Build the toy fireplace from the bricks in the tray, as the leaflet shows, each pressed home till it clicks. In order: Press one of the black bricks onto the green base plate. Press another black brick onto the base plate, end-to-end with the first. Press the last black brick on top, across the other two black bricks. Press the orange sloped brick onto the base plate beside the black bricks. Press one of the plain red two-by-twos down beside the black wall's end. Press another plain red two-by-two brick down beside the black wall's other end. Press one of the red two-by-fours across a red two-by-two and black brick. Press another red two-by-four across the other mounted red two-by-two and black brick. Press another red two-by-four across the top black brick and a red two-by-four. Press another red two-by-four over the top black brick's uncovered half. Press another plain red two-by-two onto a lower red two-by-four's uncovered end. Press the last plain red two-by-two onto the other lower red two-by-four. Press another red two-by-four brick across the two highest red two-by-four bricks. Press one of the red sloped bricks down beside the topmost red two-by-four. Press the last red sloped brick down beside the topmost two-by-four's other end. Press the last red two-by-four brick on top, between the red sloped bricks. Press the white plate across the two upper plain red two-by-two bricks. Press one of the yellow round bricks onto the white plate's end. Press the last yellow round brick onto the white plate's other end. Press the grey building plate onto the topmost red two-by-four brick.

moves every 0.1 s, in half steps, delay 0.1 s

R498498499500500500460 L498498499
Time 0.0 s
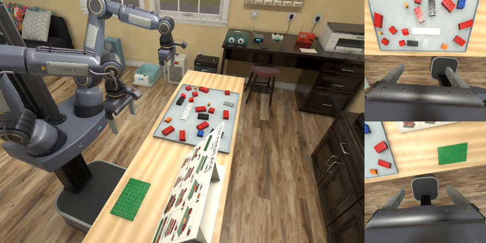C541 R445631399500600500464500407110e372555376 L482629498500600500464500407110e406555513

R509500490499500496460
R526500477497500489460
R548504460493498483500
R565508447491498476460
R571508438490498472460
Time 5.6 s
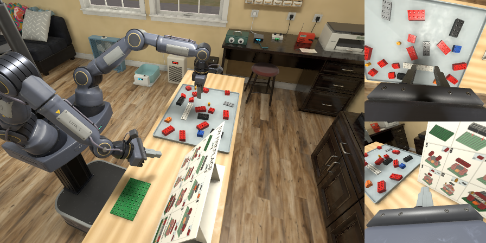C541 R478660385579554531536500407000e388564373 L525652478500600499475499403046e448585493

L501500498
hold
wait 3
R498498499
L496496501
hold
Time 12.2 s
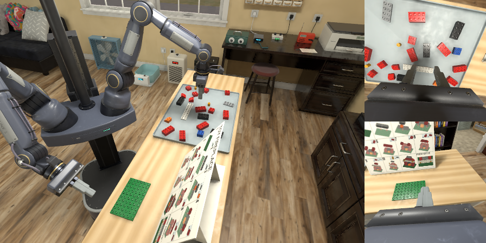C541 R425661340580553471466500406000e350565391 L526653478500600499476499403046e459555491

L486498533500494500500 B500506482
L487498529500494500500 B500506484
L488498532500494500500 B500506485
L489498530502494501500 B500505485
L487498527500494500500 B500505486
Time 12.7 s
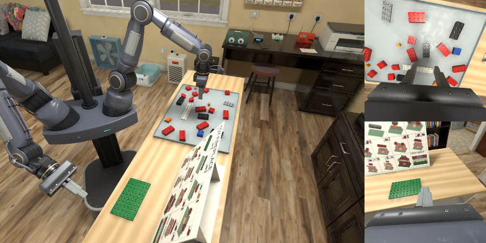C541 R419661338578553466460500409000e347565394 L526653478500600499476499403046e459554489

L489498524500494500500 B500505487
L490498524 B500504488
L491498522500496500500 B500504489
L490496520501496498500 B500504489
L490498518500496500500 B500503490
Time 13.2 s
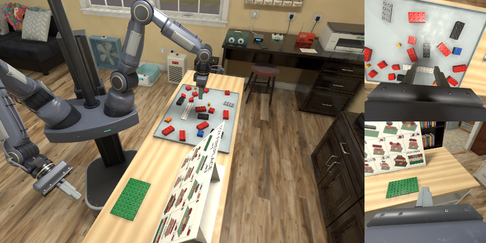C541 R414661337576553462455500411000e345565396 L526653478500600500476500403046e460553487

L491498516500496500500 B500502492
L493498515 B500502493
L494498513500498500500 B500503494
L495498511500498500500 B500502495
L497498510500498500500 B500501496
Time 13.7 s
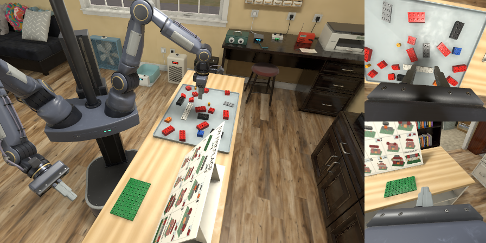C541 R411661337575553460452500412000e344565398 L526652478500600500475500403046e460552486

L496498507500498500500 B500501496
L496498505
L497500503
hold
hold
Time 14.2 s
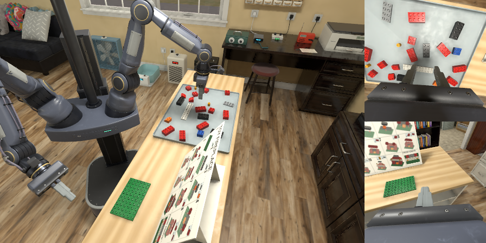C541 R410661336574553459451500413000e344565398 L526653478500600500476500403046e460552486

L498500501
L500514500500498500500
L502530499
L507550496500496500500
L508562494500494500500
L508568494500494500500
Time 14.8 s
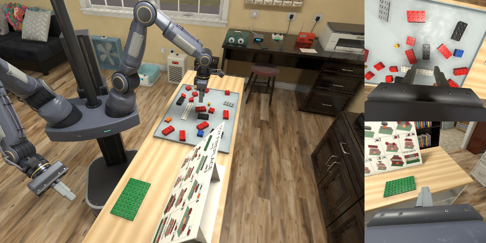C541 R410661336574553459451500413000e344565398 L527659477500600500477500403046e465554483

L507568496501494498500
L506556495
L504544495498496499500
L501532496
L501522498
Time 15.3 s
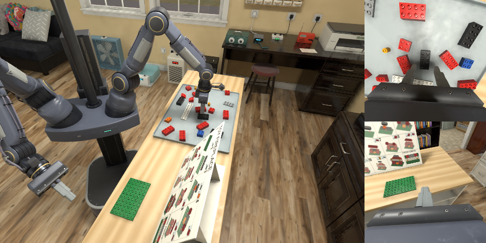C541 R410661336574553459451500413000e344565398 L530676475500600500482500402046e476560478

L498510499501500498500
L498502501
hold
hold
L501504502
L503512505
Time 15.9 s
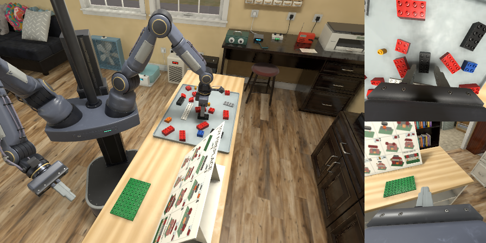C541 R410661336574553459451500413000e344565398 L530679475500600500483500401046e478562477

L503518505
L501520504
L499520504
L498520501
L498516501
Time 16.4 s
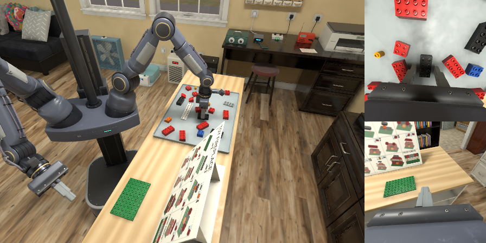C541 R410661336574553459451500413000e344565398 L531684476500600500483500401046e482564476

L499510502
L500504500
hold
hold
L498498501
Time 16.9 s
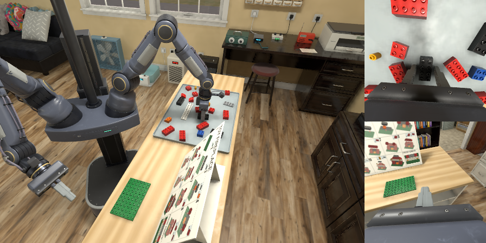C541 R410661336574553459451500413000e344565398 L531687475500600500483500401046e484566475

L498498501500500500460
L498498501500500500460
L498498501500500500460
hold
L498498501500500500466
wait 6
L497474503
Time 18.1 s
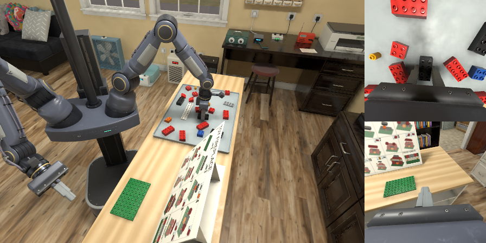C541 R410661336574553459451500413000e344565398 L531687476500600500483500401030e484566475

L494448500
L488430492500504500500
L481428480500510500500
L469452459500520500500
L457478441500532500500
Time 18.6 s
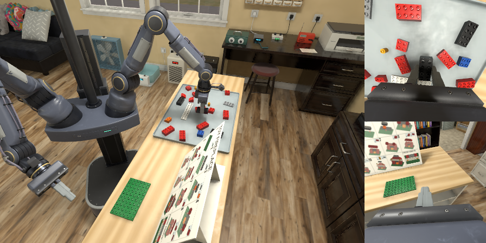C541 R410661336574553459451500413000e344565398 L528673472501600500478500403030e474559478

L448490430500536500500
L445490429500536500500
L443492432500536500500
L443494432499536502500
L445494433499536502500
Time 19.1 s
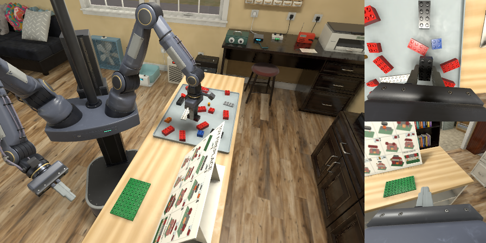C541 R410661336574553459451500413000e344565398 L514671453501600500446501416030e467555479

L448494432500536500500
L446494429500536500500
L448494430500534500500
L448494432498536499500
L445494433498536501500
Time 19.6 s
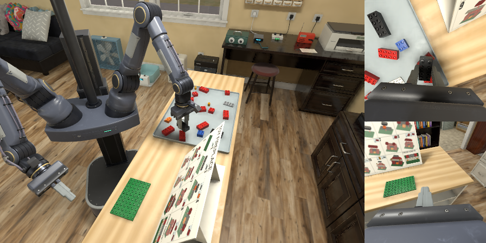C541 R410661336574553459451500413000e344565398 L500669434500600501422501438030e465554477

L443494432499536502500
L444496430500536500500
L448498425500534500500
L448500417500532500500
L453502414498530499500
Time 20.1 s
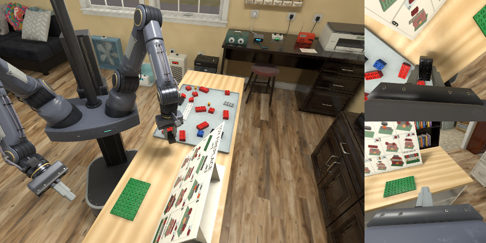C541 R410661336574553459451500413000e344565398 L486669414500600501405500468030e467556469

L456504413498530499500
L455504415500530500500
L454504413500530500500
L454506413498530501500
L454506413498530501500
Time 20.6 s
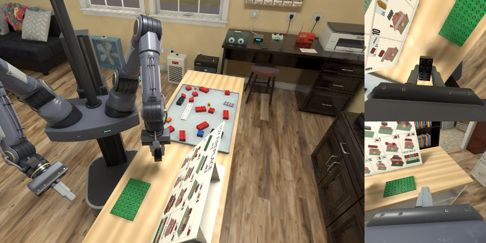C541 R410661336574553459451500413000e344565398 L474670390500600500400500496030e468561452

L456506413500530500500
L456504413500528500500
L454504413498528499500
L458508418498528499500
L471526443498520499500
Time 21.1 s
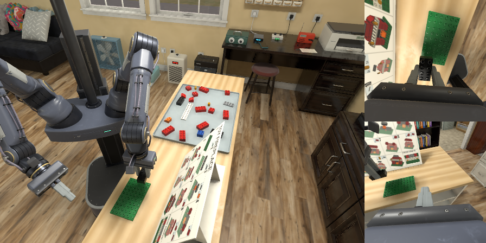C541 R410661336574553459451500413000e344564398 L462672365500600500403500523030e466570433

L485546466498512499500
L496546486
L499534498
L500516500
hold
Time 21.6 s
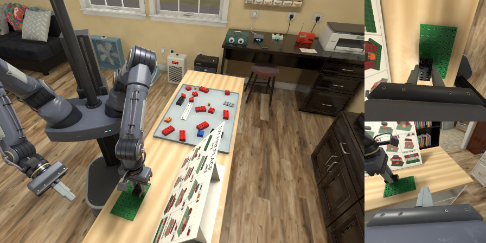C541 R410661336574553459451500413000e344564398 L459682358500600500405500531030e464578423

hold
hold
L501502504
L505506506
L507510504499500502500
L505512504
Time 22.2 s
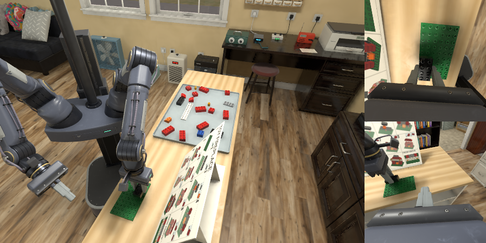C541 R410661336574553459451500413000e344564398 L460683359500600500405500531030e465579423

L503510503
L501508502
hold
hold
hold
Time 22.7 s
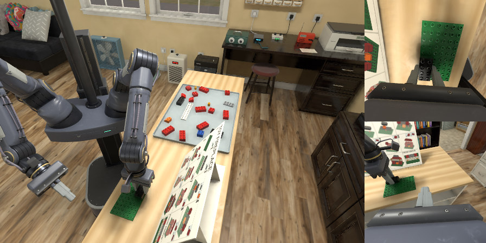C541 R410661336574553459451500413000e344564398 L460686359499600500405500531030e466580422

L500498500498502499500
hold
L500502500
L499506502
L499508502
L498508501
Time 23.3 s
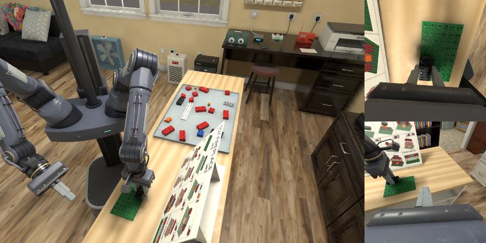C541 R410661336574553459451500413000e344564398 L460686358500600499405500532030e466580422

L499510502
L499512502
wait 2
L499510502
L499506502
L499504502
L499500502
Le508504500
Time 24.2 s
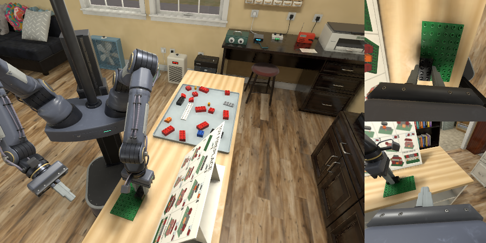C541 R410661336574553459451500413000e344565398 L460686358500600499405500532030e466581422

L499500504
hold
L497500503
hold
hold
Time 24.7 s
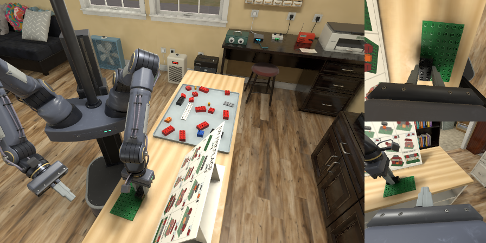C541 R410661336574553459451500413000e344564398 L460686359500600499405500532030e467581422

hold
L499498504500502500500
hold
L499498502
hold
L499500502
L499502502
L499504502
L500506500
L499508502
L499510502
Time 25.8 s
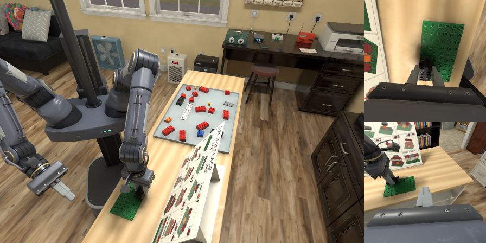C541 R410661336574553459451500413000e344564398 L460686359500600499405500532030e467581422

hold
hold
L499512502
L499514502
L499516502
hold
L498518501
L498520501
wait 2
L498516501
L498520501
hold
L498522501
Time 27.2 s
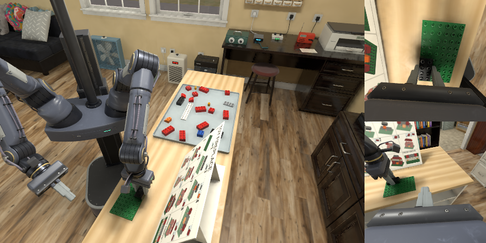C541 R410660336574553459451500413000e344565398 L460687359500600499405500532030e467581422

hold
L498524501
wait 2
L499516502
L499510502
L499506502
L499500502
L499498504
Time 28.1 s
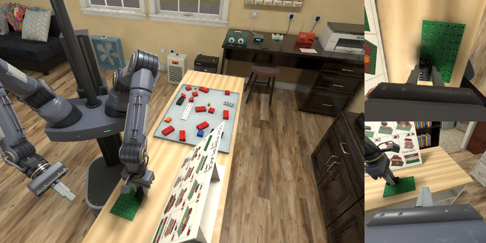C541 R410661336574553459451500413000e344565398 L460687359500600499405500532030e467581422

L499496504
L499494502
L499492502
hold
hold
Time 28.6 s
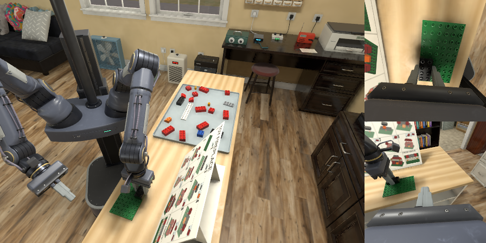C541 R410661336574553459451500413000e344564398 L460687359500600499405500532030e467581422

hold
L498502501
L499506502
L499506502
hold
hold
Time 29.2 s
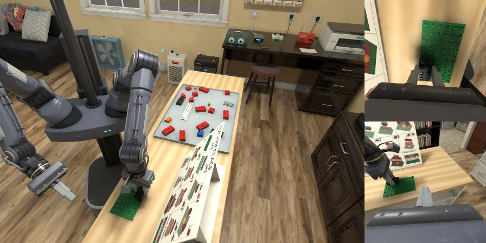C541 R410661336574553459451500413000e344564398 L460687359500600499405500532030e467581422

L499500502500500500514
L499500502500500500512
hold
hold
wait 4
L499474502
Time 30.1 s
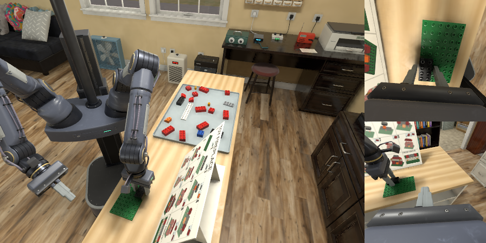C541 R410661336574553459451500413000e344564398 L460688359500600499405500532042e467581422

L501450502
L504430514500498500500
L511428531500492500500
L528450552500482500500
L541482571502472501500
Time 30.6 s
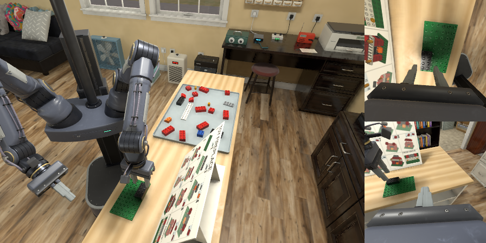C541 R410661336574553459452500413000e344564398 L462674362500600499405500530042e467574429

L546496583502468501500
L544498587500468500500
L544496587500468500500
L545496585502468501500
L548498588502466501500
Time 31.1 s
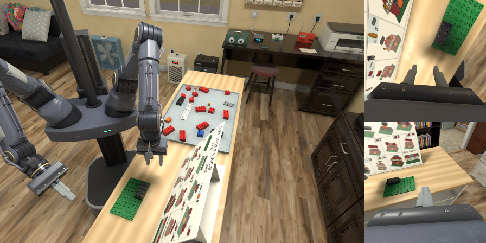C541 R410661336574553459452500413000e344564398 L474672383500600499400500502042e469564445

L548500588500466500500
L546500587500468500500
L545500585502470501500
L548500584502468499500
L554498584501466498500
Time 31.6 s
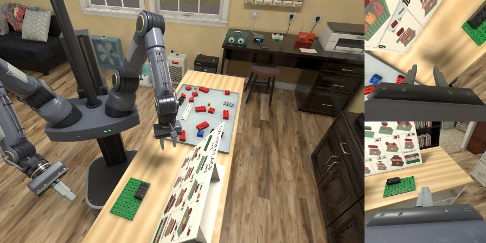C541 R410661336574553459452500413000e344564398 L487672407499600499404499471042e470559461

L563496574500466500500
L574496558500468500500
L584498547500468500500
L590496540500466500500
L589498536502468501500
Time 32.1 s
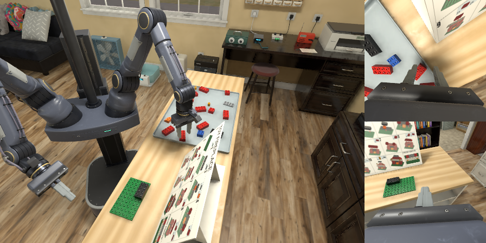C541 R410661336574553459451500413000e344564398 L505672425500600499418499443042e471558469

L589500538502468499500
L589500538501468498500
L587498535498468499500
L589498536500468500500
L585502537501470498500
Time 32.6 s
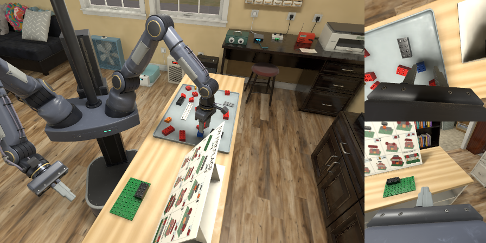C541 R410661336574553459451500413000e344564398 L531672435499600500440499420042e479563467

L565516528501476498500
L538528518500484500500
L519532512
L505530506499498498500
L498516501
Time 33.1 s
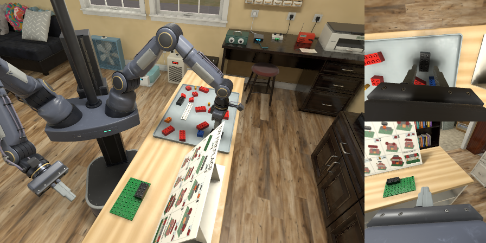C541 R410661336574553459451500413000e344564398 L546677441499600500456500410042e488572464

hold
hold
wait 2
L496498499
hold
L498498501
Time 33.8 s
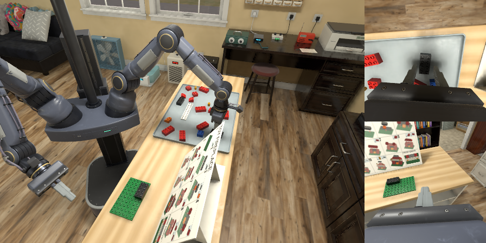C541 R410661336574553459451500413000e344564398 L546680441500600500456500410042e488572463

hold
hold
L499506502
L501516502
L499524502
L498528501
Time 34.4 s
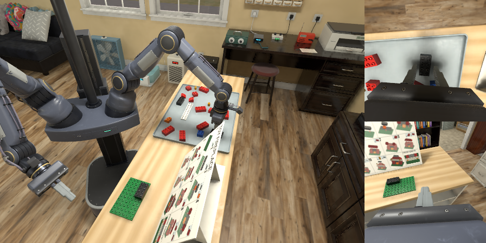C541 R410661336574553459451500413000e344564398 L546682441500600500456500410042e489573463

L497522503
L499514502
L499506502
hold
hold
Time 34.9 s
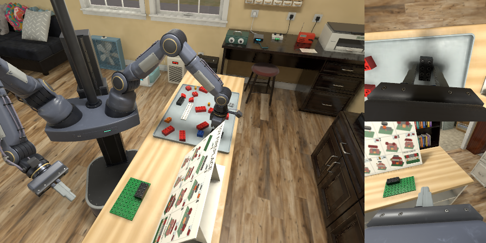C541 R410661336574553459451500413000e344564398 L547687441500600500456500410042e491576462

hold
L498498501500500500460
L498498501500500500460
L498498501500500500460
hold
L498498501500500500463
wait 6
L498474501
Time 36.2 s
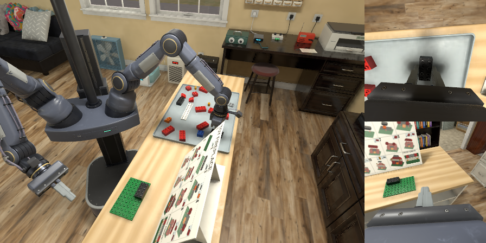C541 R410661336574553459451500413000e344564398 L546687441500600500456500410030e491576462

L496448499
L485430495500504500500
L468430490500508500500
L441450480500516500500
L421480471500526500500
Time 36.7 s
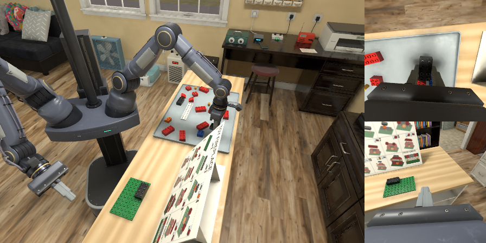C541 R410661336574553459451500413000e344564398 L543674440500600500453500412030e485569465

L410494466500530500500
L407496463500530500500
L409494464500528500500
L411492464500528500500
L411494462500528500500
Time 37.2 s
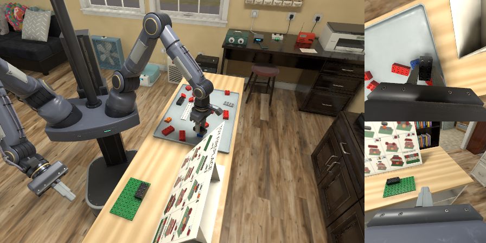C541 R410661336574553459451500413000e344564398 L520672431500600500432500426030e475560467

L411498462502528501500
L414498459499528502500
L416496453499528502500
L426496440500530500500e498504480
L439498427500530500500
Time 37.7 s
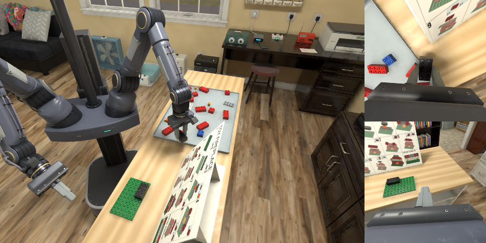C541 R410661336574553459451500413000e344564398 L497671419500600500415500447030e469557467

L449502420500528500500
L452502416500528500500
L455500415500528500500
L457498416498528501500
L457498416498528501500
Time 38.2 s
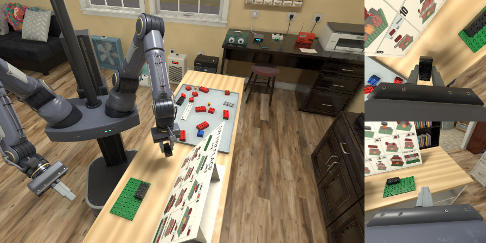C541 R410661336574553459451500413000e344565398 L483671397500600501404501472030e470561454

L458498418500528500500
L454498417500528500500
L452496416498528499500
L451498416498528499500
L450500418500528500500
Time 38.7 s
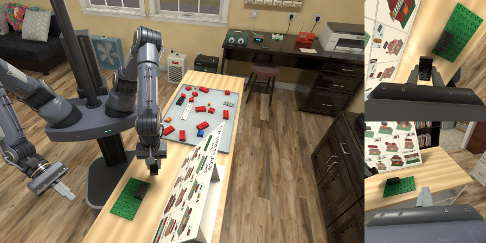C541 R410661336574553459451500413000e344564398 L471671373500600500400500499030e468568438

L454502419500528500500
L456504418498528499500
L458510420498528499500
L460518427498526499500
L474536454498516499500
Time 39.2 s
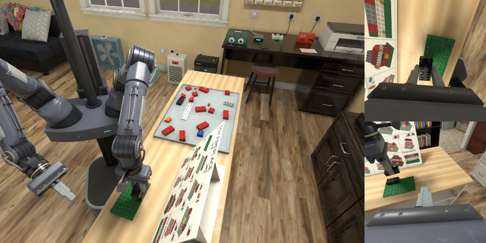C541 R410661336574553459451500413000e344564398 L459672350500600501403500526030e463580421

L489552482
L499548498
L501534502
L499516502
hold
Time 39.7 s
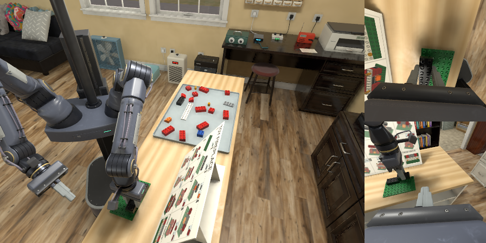C541 R410660336574553459451500413000e344564398 L455683344500600500405500532031e461588413

hold
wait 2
L499498502
hold
L501500502
hold
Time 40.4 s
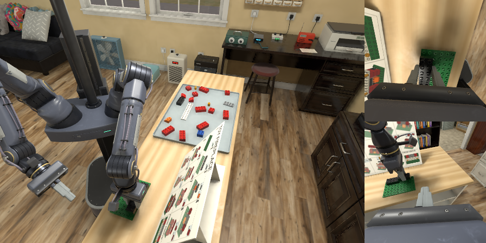C541 R410661336574553459451500413000e344564398 L455684344500600500405500532030e461589413

hold
hold
L497500503
L497502503
L497502503
L498502501
